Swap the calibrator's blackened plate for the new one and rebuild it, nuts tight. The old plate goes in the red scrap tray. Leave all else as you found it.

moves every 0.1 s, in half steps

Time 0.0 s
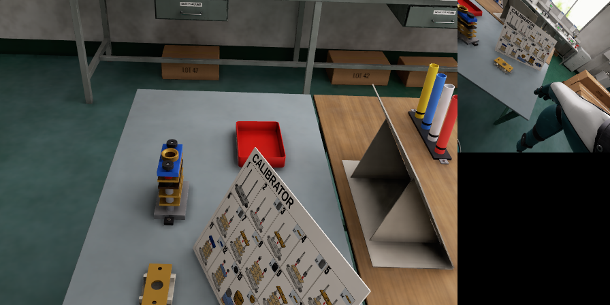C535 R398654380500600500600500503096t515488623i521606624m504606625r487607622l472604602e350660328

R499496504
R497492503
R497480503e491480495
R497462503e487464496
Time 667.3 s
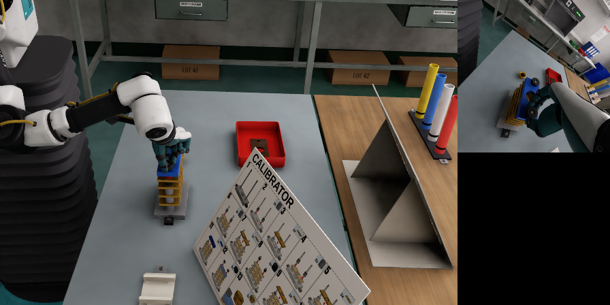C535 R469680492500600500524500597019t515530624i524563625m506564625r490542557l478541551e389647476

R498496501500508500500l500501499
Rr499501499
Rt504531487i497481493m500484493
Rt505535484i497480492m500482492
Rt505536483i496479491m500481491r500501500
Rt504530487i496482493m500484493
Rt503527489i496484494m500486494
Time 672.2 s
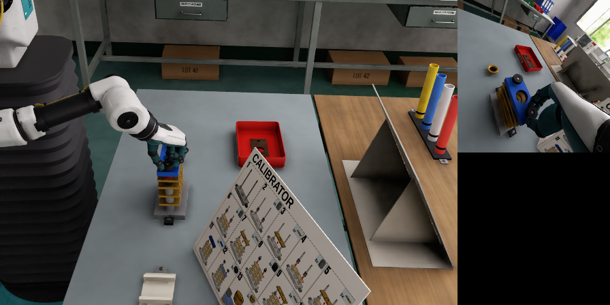C535 R468680492500600500578500563018t515530623i524563625m505564625r490543555l478542550e372641465

R498496501500506500500
R498496501500510500500
R500496500498512501500
R500496500498518501500
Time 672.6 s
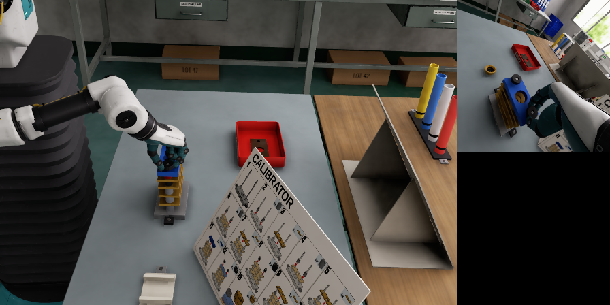C535 R468680492500600501581499559018t514530623i524563625m505564625r490543555l478542550e371641465

R500496500498520501500
R498496501500518500500
R500496500500516500500
R500496500500512500500
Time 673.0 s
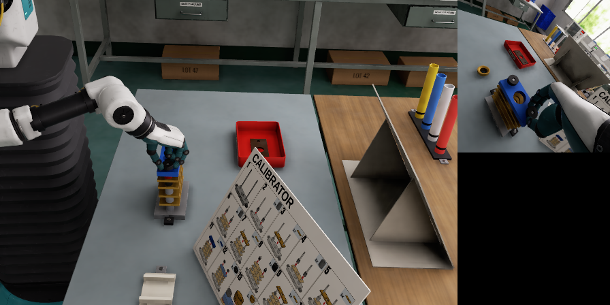C535 R468680492500600501587500549018t514530623i524563625m505564625r490543555l478542550e370642465

R500496500498508501500
hold
hold
hold
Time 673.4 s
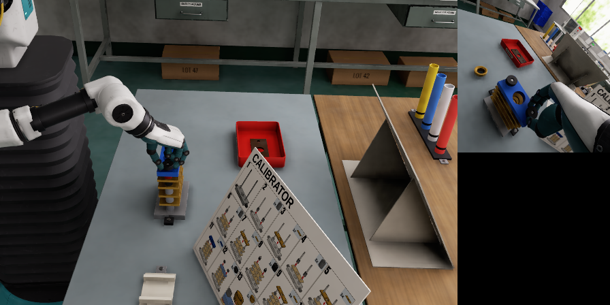C535 R468680492500600501589500545018t514530623i524563625m505564625r490543555l478542550e370642465

R499496498500504500500
R499496498500506500500
R499496498497510499500
R500496500497514499500
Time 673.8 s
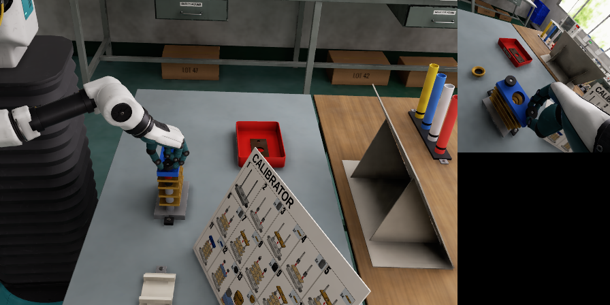C535 R468680492500600501591500542018t514530623i524563625m505564625r490543555l478542550e369642465

R499496498498518501500
R499496498500520500500
R499496498500518500500t507535483i496477490
R499496498498516501500
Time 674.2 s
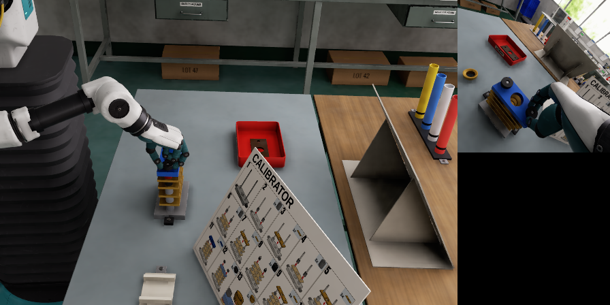C535 R468680492501600501595499531018t514530623i523563625m505564625r490543555l478542550e368644466

R499496498498512501500
R499496498498508501500
hold
Rt504536483i500476490
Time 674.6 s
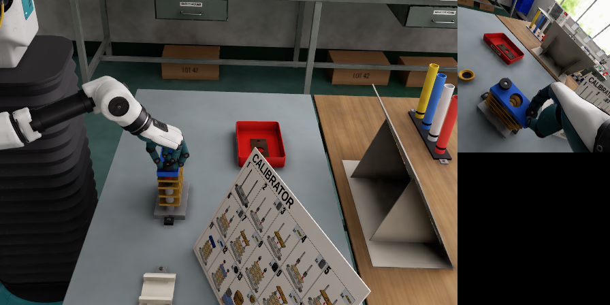C535 R469680492500600501597500526018t516530624i520564625m505563625r490543555l478542550e368646467

R497496499498502501500
hold
hold
Rt502535484
R498496501500502500500
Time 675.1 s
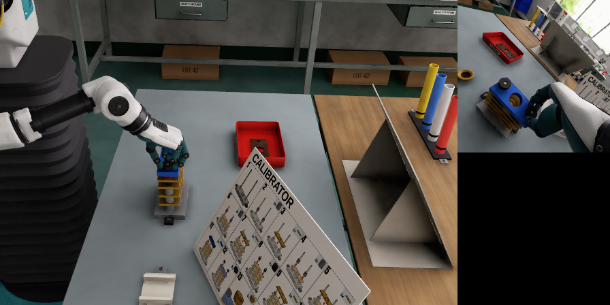C535 R469680492500600500597500525018t516530623i524563626m505563625r490543555l478542550e368646468

R498496501500504500500
R498496501500506500500
R498496501498510501500
R498496501498514501500
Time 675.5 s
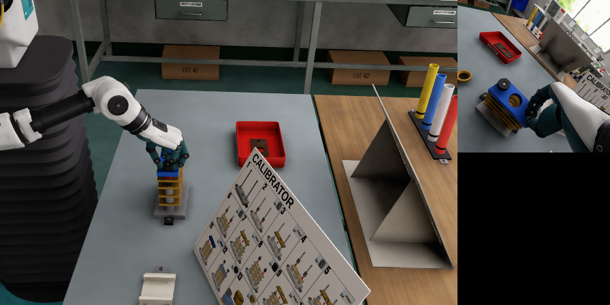C535 R469680492500600501598500521018t515530623i524563625m505563625r490543555l478542550e368647468

R498496501498518501500
R498496501500520500500
R498496501500518500500
R499496498500514500500
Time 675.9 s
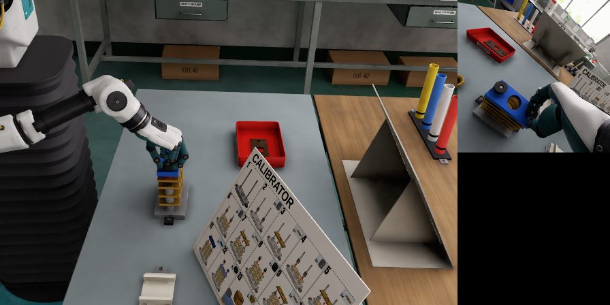C535 R469680492500600501600499509018t512530623i524562625m506564625r490543555l478542550e368651472

R499496498498510501500
R499496498498506501500t507536483
hold
hold
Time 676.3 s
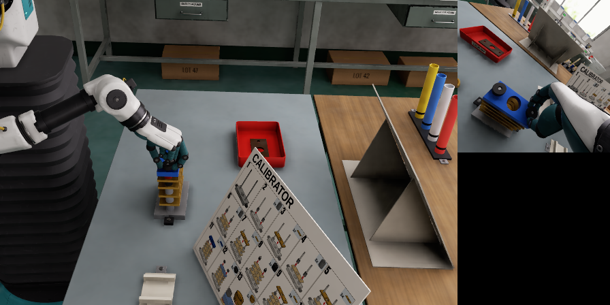C535 R469680492500600501600500505018t512530623i524562625m506564625r490543555l478542550e368653473

R499496498498504501500
R499496498498506501500t509536483
R499496498500510500500
R499496498500514500500
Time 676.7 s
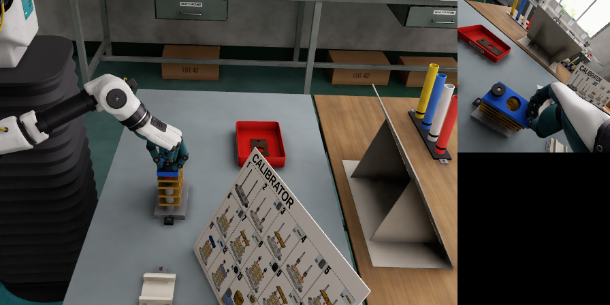C535 R469680492500600501600500501018t512530623i524562625m506564625r490543555l478542550e368654474

R497496499498518501500
R497496499498520501500
R497496499498520501500
R497496499498516501500
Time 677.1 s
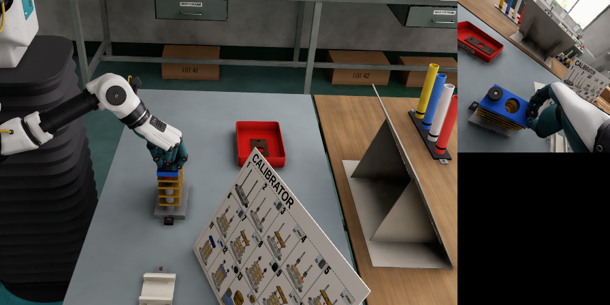C535 R469680492500600501599500490018t512530623i524562625m506564625r490543555l478542550e369658479

R497496499498512501500
R499494498500508500500
Rt510536483
hold
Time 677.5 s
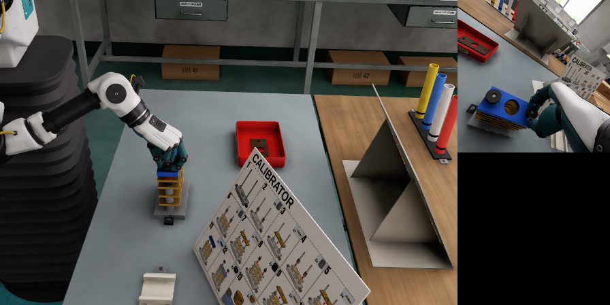C535 R469680492501600501599500484018t513530623i524562625m506564625r490543555l478542550e370660481

R497496499498502501500
hold
hold
hold
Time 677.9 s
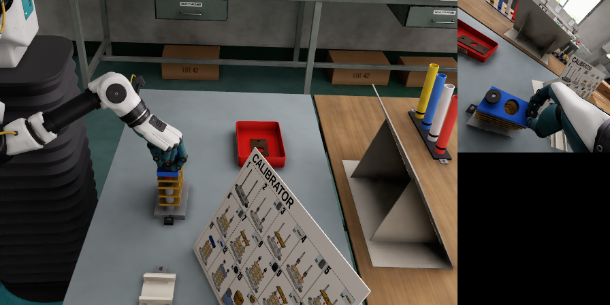C535 R469680492500600500599500484018t513530624i524562625m506564625r490543555l478542550e370661482

R497496499500504500500
R497496499500506500500
R497496499498510501500
R497496499498514501500
